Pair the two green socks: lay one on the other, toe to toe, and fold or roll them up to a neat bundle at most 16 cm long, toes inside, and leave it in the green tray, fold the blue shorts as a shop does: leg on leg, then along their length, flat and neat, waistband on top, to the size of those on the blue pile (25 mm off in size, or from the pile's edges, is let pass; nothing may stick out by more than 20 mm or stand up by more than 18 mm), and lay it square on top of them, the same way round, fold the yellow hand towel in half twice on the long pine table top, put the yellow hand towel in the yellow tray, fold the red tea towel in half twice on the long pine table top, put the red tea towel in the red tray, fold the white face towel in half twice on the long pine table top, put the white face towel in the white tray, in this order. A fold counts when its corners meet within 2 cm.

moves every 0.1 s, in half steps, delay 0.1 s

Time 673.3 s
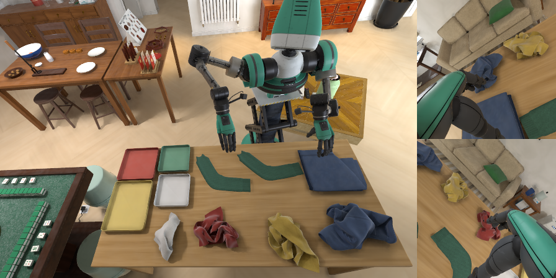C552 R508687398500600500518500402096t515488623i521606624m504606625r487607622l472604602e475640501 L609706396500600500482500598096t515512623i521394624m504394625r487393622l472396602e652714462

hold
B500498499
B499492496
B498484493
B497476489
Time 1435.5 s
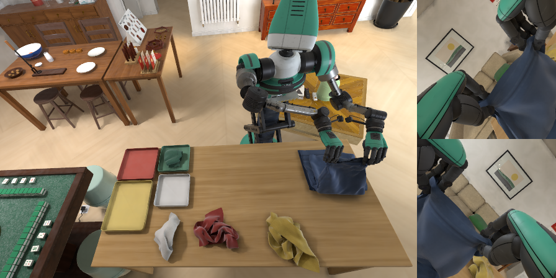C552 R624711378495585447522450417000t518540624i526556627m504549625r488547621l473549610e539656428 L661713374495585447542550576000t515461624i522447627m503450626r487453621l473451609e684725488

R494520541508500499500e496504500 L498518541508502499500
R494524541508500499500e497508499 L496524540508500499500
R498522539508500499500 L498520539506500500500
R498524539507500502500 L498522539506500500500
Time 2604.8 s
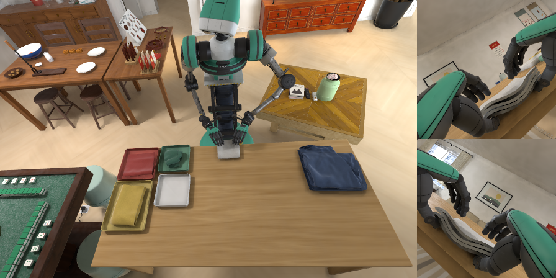C552 R497768453534562429526421444042t516517625i521574625m504574625r488575622l473577609e446740577 L521768453464562430528579555042t516482625i521426626m504426626r488425621l472423610e610713530

Rt497508499
Rt497508498 Lt497495499
Rt498506499i500497500m500498500r500497500l500498500 Lt498496499i500504500m500503500r500502500l500501500
Rt499503499i500495500m500495500r500495500l500496500 L501500497t499497499i500506500m500506500r500504500l500504500
R499498496t499501500r500495500 Lr500504500
Ri500495500m500495500r500495500l500496500 L501500497t499498500i500506500m500506500r500504500l500504500e500496494
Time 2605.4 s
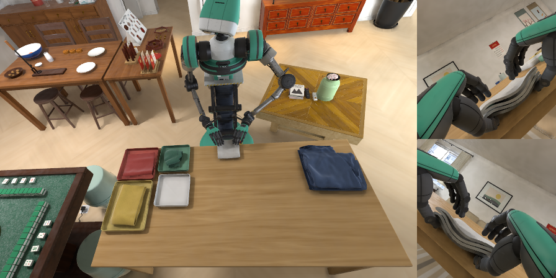C552 R496768453534562429526421444038t516517624i521571625m504571625r488571622l473574609e446740577 L521768453464562430528579555037t516482625i521430626m504430626r488428621l472426610e610713530

Rt499501500i500495500m500495500r500495500l500496500 Lt499499500i500506500m500506500r500504500l500504500
Ri500495500m500495500r500495500l500496500 Li500506500m500506500r500504500l500504500
Ri500495500m500495500r500495500l500495500 Li500506500m500506500r500504500l500505500
Ri500495500m500495500r500495500l499495500 Li500506500m500506500r500504500l500506500
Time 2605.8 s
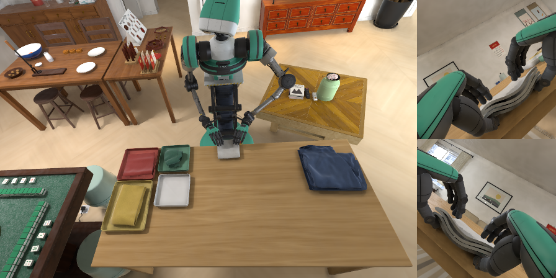C552 R496768453534561429526421445033t517517625i521565625m504565625r488565622l473569609e446740577 L521768453464561430528579555031t516482625i521437626m504437626r488432621l472430610e610712529

Ri500495500m500495500r500495500l499495500 Li500506500m500506500r500504500l500506500
Ri500495500m500495500r500495500l500495500 Li500506500m500506500r500504500l500506500
Ri500495500m500495500r500495500l500494500 Li500506500m500506500r500504500l500506500
Ri500495500m500495500r500495500l500494500 Li500507500m500506500r500504500l501506500
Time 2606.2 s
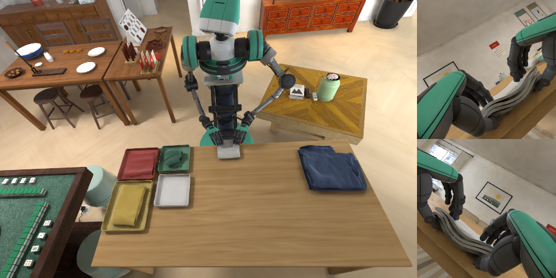C552 R496768453534561429526421445027t517517625i521559625m504559625r488559622l472563609e446740577 L521768453464561430528579555024t516482625i521444626m504444626r488437621l472438610e610712529

Ri500495500m500495500r500495500l500494500 Li500507499m500506499r500504500l501507500
Ri500494500m500495500r500495500l500494500 Li500507498m500506499r500504500l500506499
Ri500494500m500495500r500494500l500494500 Lt499491499i500504499m500502499r500507500l500508499
Ri500494499m500495500r500494500l500494500 Lt499487498i500504498m500501499r500511500l500506500
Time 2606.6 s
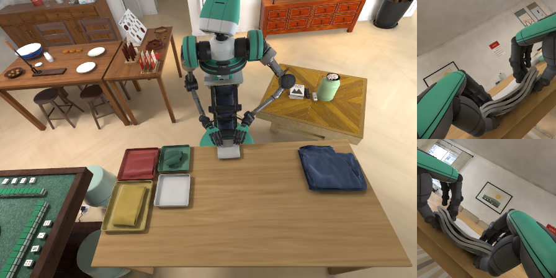C552 R496768453534561429526421445021t517517625i521553626m504553625r488553622l472556610e446740577 L521768453464561430528579555016t516482625i521451625m504451625r488442621l472446609e610712529

Ri500494499m500495500r500494500l500494500 Lt499486498m500501499r500510500
R497502499t499509499i500497499m500499499 L501502497i499504498
R496504500t499515498i499495498m500498498 L503502497
R496506500t499515498i499496498 L503504497t499488498m500502500
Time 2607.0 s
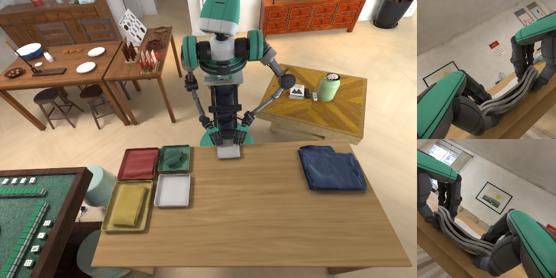C552 R496768453534561429526421445016t517518625i521548625m504550625r488547622l472549610e446740577 L521768453464562430528579555012t516479625i521451625m504451625r488453621l472451610e610713529

R496504500m500497499 L504504499i500505498
Rt499513499i500496499 Lt499489498m500503499
R497502497t499513498m500496499 Lt499489498i500506498m500503499
Ri500495498m500496499 L503502497
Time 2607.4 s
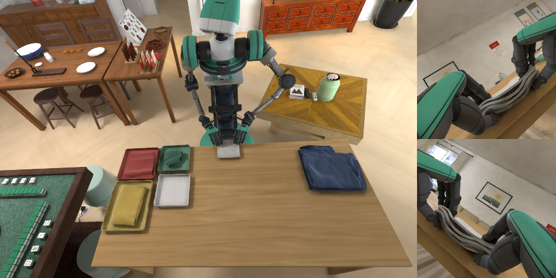C552 R496769453534561429526421445012t517521625i521548625m504549625r488547622l472549610e446740577 L521769453464561430528579555011t517477625i521451625m504452625r488453621l472451610e610713530

R497502497t498513498
L503502497t499489498i499506498m500503499
hold
Rm501496499
Lt499488498m501503499
hold
Rm500496498
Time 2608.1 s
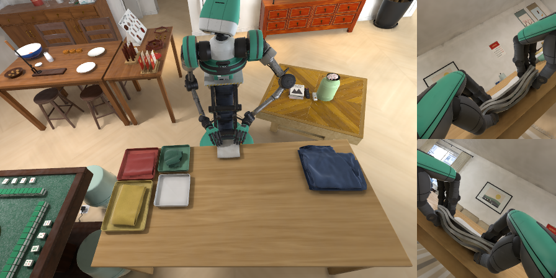C552 R496769454534561429526421445011t518523625i522549625m504548626r488547622l472549610e446740577 L521769453464561430528579555010t517477625i521452625m504453626r488453621l472451610e610713530

hold
Lt499487498
Rt498513497
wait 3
R499498496 L503500497
R499496496 L503496497
R499492496 L502490495
R499486496 L502484495
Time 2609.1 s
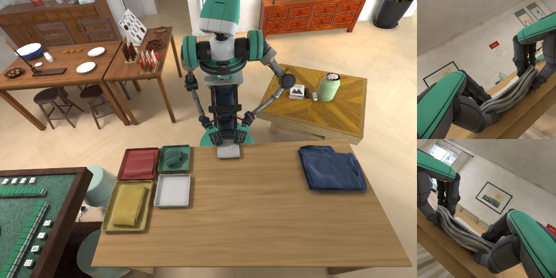C552 R496769453534561429526421445011t518522625i522549625m504548626r488547622l472549610e446740577 L521768453464561430528579555010t517476625i521451625m504452626r488453621l472451610e610712530

R499480496 L501482497t499487497
R497478499t498512498 L502480499t499486497i499507497m500504498
R497476499t498513497 L502476499t499485496i499508497
R499472496503500501500t498514497i498492497m501495498 L501472497502500499500t499484496i499509496m500505497
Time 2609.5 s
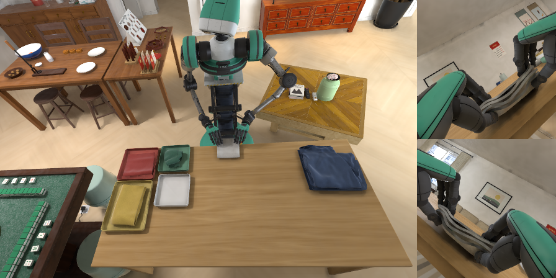C552 R496765453534561428526421445009t518525625i522549625m504548626r488547622l472549610e443739577 L521765452464561430528579555009t517475625i521450625m504452626r488453621l472451610e612711530

R499468492t499515496i498491496m501495497 L499468492504500499500t499484496i499510496
R500464487505500502500t499516496m501494497 L500464487504500499500t499483495i499511496
R498464484505500502500t499517496i499490496 L501464485506500498500t499482495
R498464484505500502500t499518496i499489496 L501466485505500496500t500480494i498511495m501506497
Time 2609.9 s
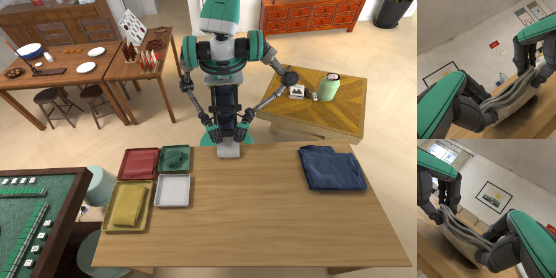C552 R496759451533563430527422443008t517526624i521550625m504548626r488547622l472549610e435738573 L521758451465563431528578556008t517474625i522450626m503452626r488453621l472451610e614709530

R499470485505500502500t499519495i499488495 L501468485505500496500t500478494i497511496e508478488
R498478490505500502500t499520494i499487495m500493496 L500476489t500477493i497511495
R500486494t500522494 L500486494504500499500t500477493i497513495m501507497
Rt500524493i499488495 L501494497t500476492m501507496
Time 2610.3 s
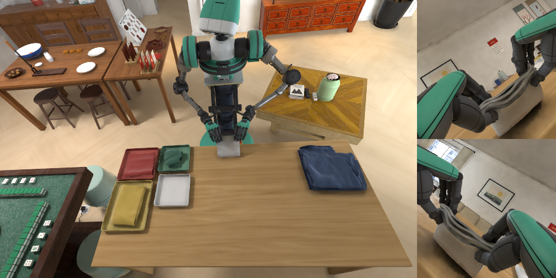C552 R496753448532566432528425440008t517526625i521548625m504548626r488547622l472549610e425736565 L521752448466566433530575559007t517473625i522450625m504452626r488453621l472451610e615705528

hold
Rt499519495i497491496m501494497 Lt500477493
Rt499521494 Lt500475492
Rt499523493i494491496m502493496
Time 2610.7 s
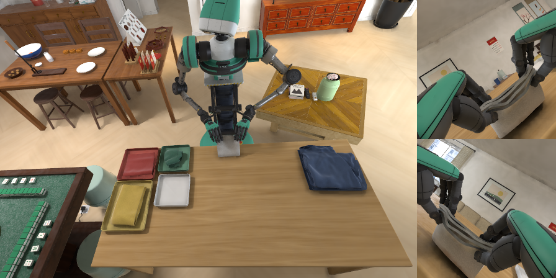C552 R496752448532566432528425440007t518526625i525547625m503549626r488547622l472549610e425735564 L521752448466567434530574560007t517474625i521452625m504453626r488453621l472451610e616704528

Rt500525492i497489495m502493496
hold
Rm500493496
R497498499
